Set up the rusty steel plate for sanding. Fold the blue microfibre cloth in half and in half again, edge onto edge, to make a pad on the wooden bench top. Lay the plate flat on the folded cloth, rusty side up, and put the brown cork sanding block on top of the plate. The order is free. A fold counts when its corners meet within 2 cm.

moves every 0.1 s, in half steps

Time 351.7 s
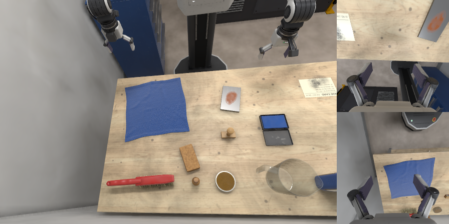C564 R424649404500600500600500500096e422563477 L593666388500600500400500500096e594563451

R503498503500500500493 L502498501
R499510496
R492530488500496500483
R485558477500494500500 L501500504
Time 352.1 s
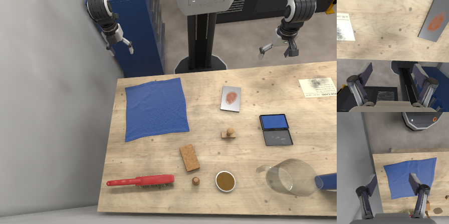C564 R423653403500600500600500501075e421564475 L593666388500600500400500500096e594564451

R480578468500492500484 L501500502
R477590463498492501500
R476594461498492501484
R477594463499492502500
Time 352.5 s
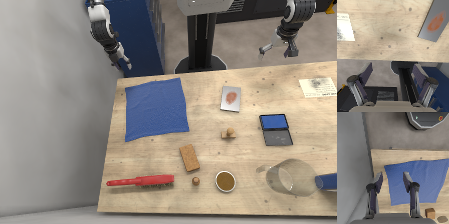C564 R419671395501600501600499507049e420572464 L593666388500600500400500500096e594563451

R477590463499492502492
R477582465496492501500
R480570468496494501500
R484554475498494501500
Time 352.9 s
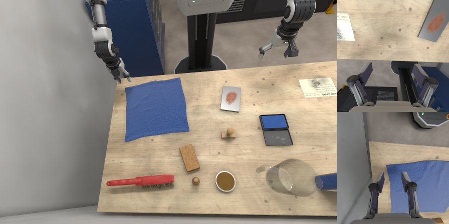C564 R414687388500600501599500511044e420583452 L593666388500600500400500500096e594563451

R488538481
R495520489
R499508496
hold
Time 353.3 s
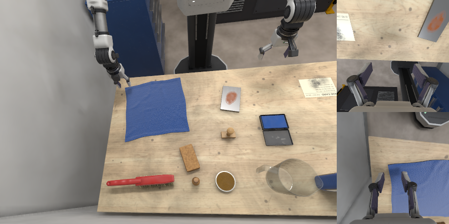C564 R413691386500600500599500513044e421587448 L593666388500600500400500500096e594563451

hold
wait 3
R503494503
R504494505
hold
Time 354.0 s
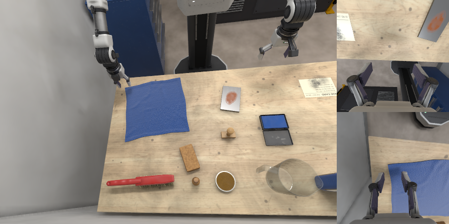C564 R413690386500600500599500513044e420587448 L593666388500600500400500500096e594563451

hold
hold
R501518502
R499538502
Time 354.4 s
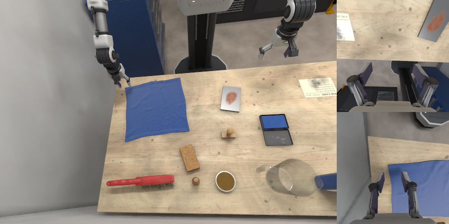C564 R413693386500600500599500513044e420587448 L593666388500600500400500500096e594563451

R497552503
R499548502498500501500
R501540504
R503528503498500501490
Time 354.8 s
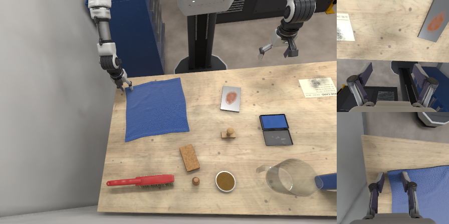C564 R412702386500600500599500513044e420593444 L593666388500600500400500500096e594563451

R507514504
R509510504501500502480
R509512504
R507512502501500502490
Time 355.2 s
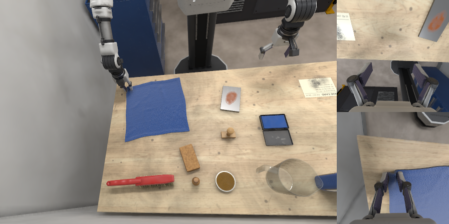C564 R414702386500600500599500513022e421593443 L594666388500600500400500500096e594563451

R509512504
R509512504501500502492
R512512505501500502493
R509510504501500502495
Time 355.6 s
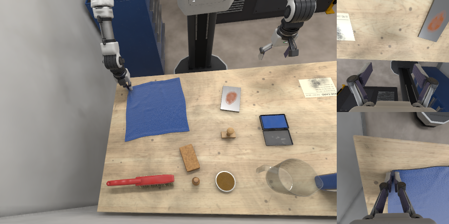C564 R416702386500600500599500513006e422592443 L593666388500600500400500500096e594564451

R507510504
R509506504
R518488505
R531466506
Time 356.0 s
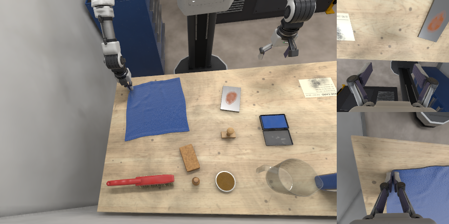C564 R417701387500600500599500513004e423591443 L593666388500600500400500500096e594564451

R548440507
R563422509
R576422511
R585430513
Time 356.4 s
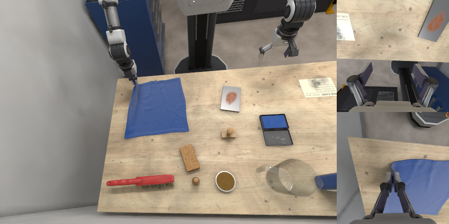C564 R430687388499600499599501513004e430581446 L593666388500600500400500500096e594563451

R591444511
R596456509
R601470510
R605482511
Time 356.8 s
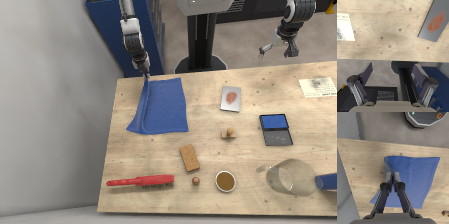C564 R449680389498600500599502513004e447571447 L593666388500600500400500500096e594563451

R606498513
R603512512
R593522511
R578526509
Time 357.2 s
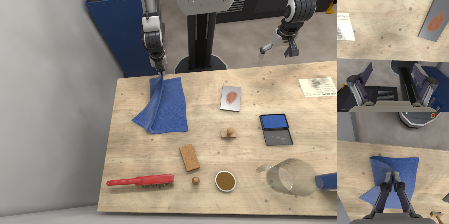C564 R468682391498600500599502513004e467569445 L594666388500600500400500500096e594563451

R556524507
R539520505
R520510505
hold
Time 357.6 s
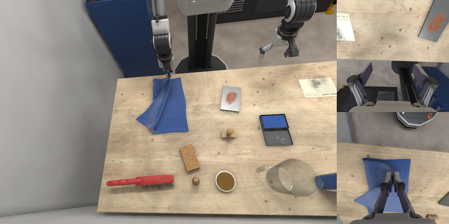C564 R475686392499600500599501513004e476571444 L594666388500600500400500500096e594563451

hold
hold
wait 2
R501500502
R499500502
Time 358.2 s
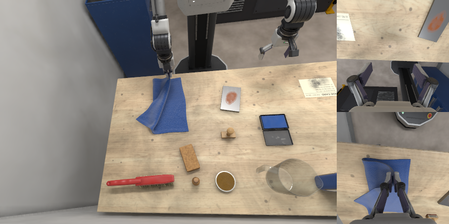C564 R475686392499600500599501513004e476571444 L594666388500600500400500500096e594563451

hold
hold
hold
R509514504
R520528505
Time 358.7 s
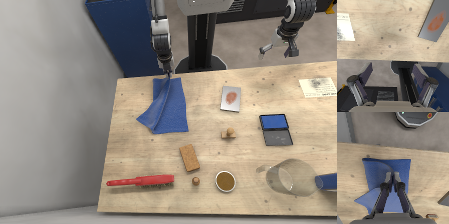C564 R475687392500600500599501513004e476571443 L593666388500600500400500500096e594563451

R526540505
R528540504
R523534506
R516524506499500498520
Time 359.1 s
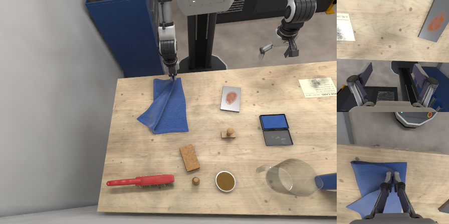C564 R480694392499600500599501513004e482576440 L594666388500600500400500500096e594563451

R509514504
R505508503499500498540
R503506503500500500529
R501500502
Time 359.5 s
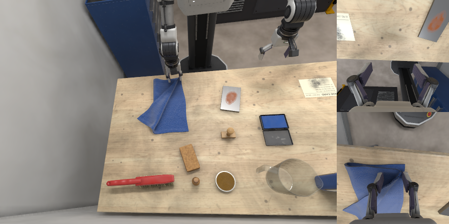C564 R482697393500600500599500513048e484578439 L594666388500600500400500500096e594563451

R494476502
R484448496
R462434476496506499500
R442440450494514500500
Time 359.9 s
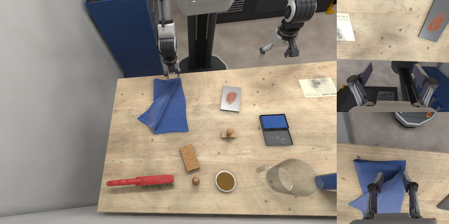C564 R479689391500600499599500512048e480574442 L594666388500600500400500500096e594563451

R428466425492520500500
R422490412492522502497
R421502406490524503500
R418502405488524503500
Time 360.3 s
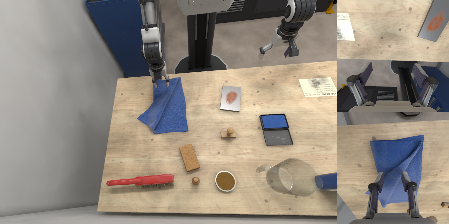C564 R466685377500600496600500500045e465578437 L593666388500600500400500500096e594563451

R421502408488524503500
R419502409488524503500
R421504406488526503500
R421508408488524503500
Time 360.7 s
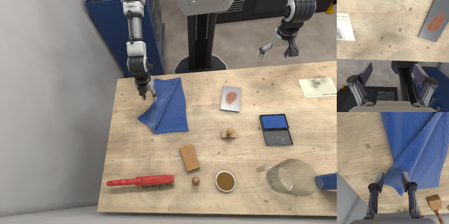C564 R449686356497599489598501481045e455590430 L593666388500600500400500500096e594563451

R427516415490520503500
R439520428490516503500
R455518446492512502500
R471514465494508502500
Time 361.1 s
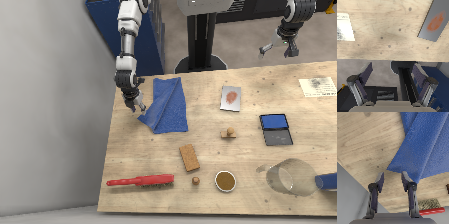C564 R436689341495599485595500470045e451608424 L593666388500600500400500500096e594563451

R485508484
hold
hold
hold
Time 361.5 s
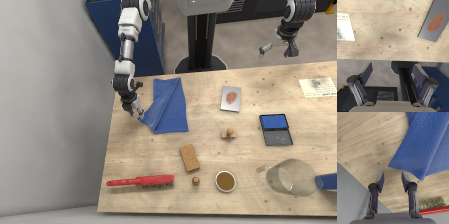C564 R434690339495599484595500468045e450612423 L593666388500600500400500500096e594563451

hold
hold
hold
R504498505
hold
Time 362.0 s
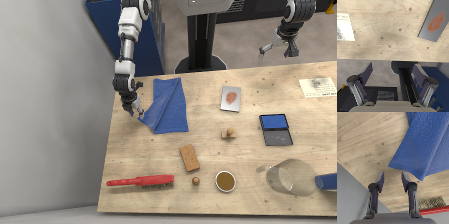C564 R434690339494599484595500468045e450612423 L593666388500600500400500500096e594563451

hold
hold
R500518506
R498538509
R499552511
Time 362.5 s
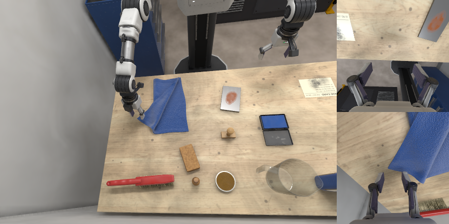C564 R434694340494599484595500468045e450613422 L593666388500600500400500500096e594563451

R500548508
R500540506
R502530506498500501489
R505514503
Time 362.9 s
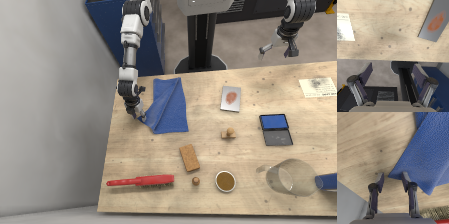C564 R434701340495598483595500468044e450617421 L593666388500600500400500500096e594563451

R509512502500500500480
R508514500
R508514500502500501490
R511512501
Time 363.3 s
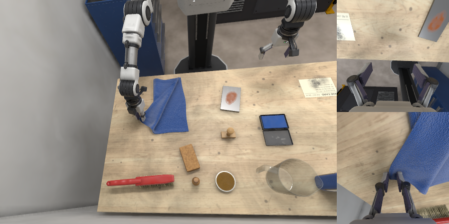C564 R436701339495598483595499468016e451618421 L594666388500600500400500500096e594563451

R511512501501500502492
R511512501501500502492
R509512502
R509510502
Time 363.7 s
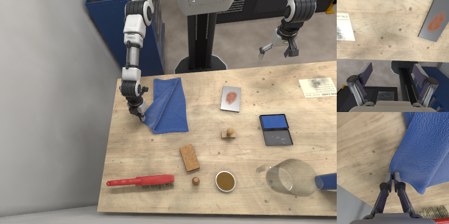C564 R438701339495598483595500468005e452618421 L593666388500600500400500500096e594563451

R509506502
R518490499497500503500
R530468495493498504500 L500500500
R547440490488498503500
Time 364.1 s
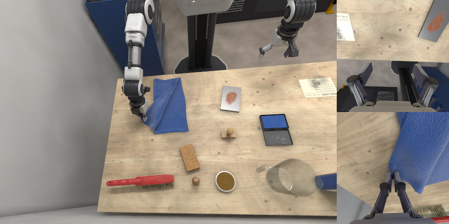C564 R440700338494598482595500468005e454615421 L593666388500600500400500500096e594563451

R561420488485496504500
R575422485483496505500 L502496506
R584434480483496507500
R591454476483496507500
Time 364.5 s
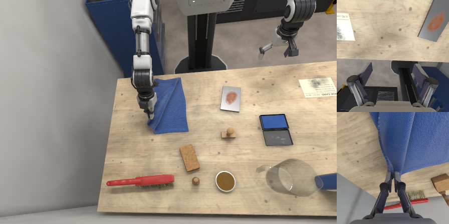C564 R454686334490595470596501471005e463603424 L593666388500600500400500500096e594563451

R596468472483494505500
R600486473483494505500
R597498474483496505500
R589512478483496505500
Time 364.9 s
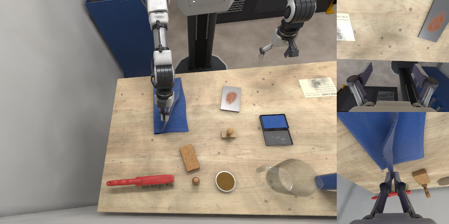C564 R471682329488591461596502474005e476602424 L593666388500600500400500500096e594563451

R575520480483496505500
R554522486487496504500
R535518492490496503500
R518508497
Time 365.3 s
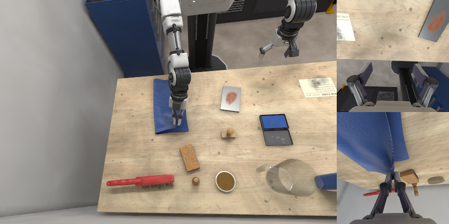C564 R485686325486586452597502476005e484606424 L594666388500600500400500500096e594563451

hold
hold
hold
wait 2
R497498503
